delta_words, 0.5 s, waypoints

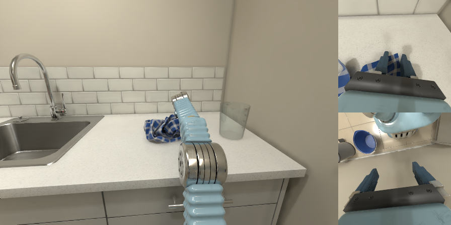R 353 262 -201, 0 100 0, -9 0 100, 94. L 100 273 767, 22 62 75, 96 0 -29, 34. Camera 1203, 0 29 96, 100 0 0

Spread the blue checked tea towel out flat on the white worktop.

R right 0 tipaway 0 L left 6 up 43 near 29 cw 3 tipleft 3
